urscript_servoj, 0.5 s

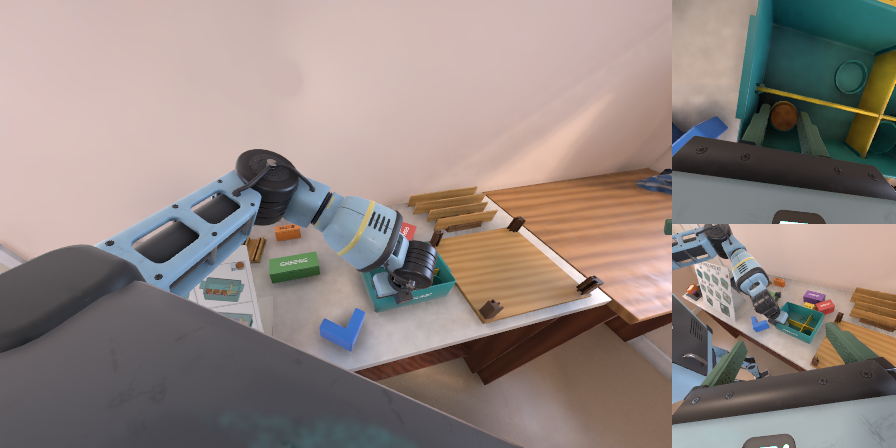R joints 47 72 -11 111 -53 76 -40, 391 -295 1245, 23 83 -50, 97 -26 1, 110. L joints 97 5 -116 90 -106 72 126, 437 14 897, 23 15 -96, 57 -82 0, 39. Torso joints 515. Base. Camera 93 30 1445, 68 26 -68, 36 -93 0
servoj([0.8187, 1.2546, -0.1995, 1.9441, -0.9335, 1.3231, -0.6956]) # right
rq_move(0) # right
servoj([1.6892, 0.0865, -2.0321, 1.5728, -1.8486, 1.2581, 2.1963]) # left
rq_move(164) # left
set_torso([0.515])
set_base([0.000, 0.000, 0.0000])

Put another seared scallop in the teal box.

servoj([0.8182, 1.2552, -0.1985, 1.9448, -0.9328, 1.3227, -0.6955]) # right
servoj([1.7930, 0.1131, -1.9859, 1.6434, -1.7623, 1.3105, 2.1865]) # left
rq_move(159) # left
set_base([0.000, 0.000, 0.0002])
